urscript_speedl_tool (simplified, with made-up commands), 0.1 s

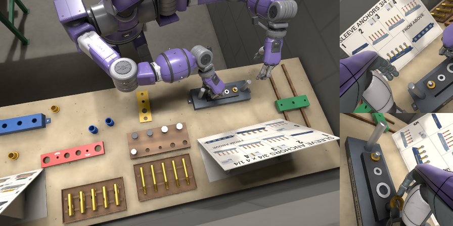R 224 851 376, -8 99 -8, 83 2 -56, 13, tips 17 27 106, 18 65 107, 6 45 64, -10 43 57. L 404 737 447, 0 100 0, -7 0 100, 75, tips 14 -2 125, 23 -92 126, 7 -92 126, -10 -40 66. Base. Camera 920, 4 95 31, 100 -4 0

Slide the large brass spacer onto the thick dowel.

right: speedl(in_tool([0.000, 0.001, 0.011, 0.00, 0.00, 0.00]), a=5)
right: rq_move(231)
right: set_thumb([0.000, 0.000, 0.000])
right: set_index([0.000, 0.000, 0.000])
right: set_middle([0.000, 0.000, 0.000])
right: set_ring([0.000, 0.000, 0.000])
left: speedl(in_tool([0.000, 0.000, 0.000, 0.00, 0.00, 0.00]), a=5)
left: rq_move(54)
left: set_thumb([0.000, 0.000, 0.000])
left: set_index([0.000, 0.000, 0.000])
left: set_middle([0.000, 0.000, 0.000])
left: set_ring([0.000, 0.000, 0.000])
set_base([0.000, 0.000, 0.00])
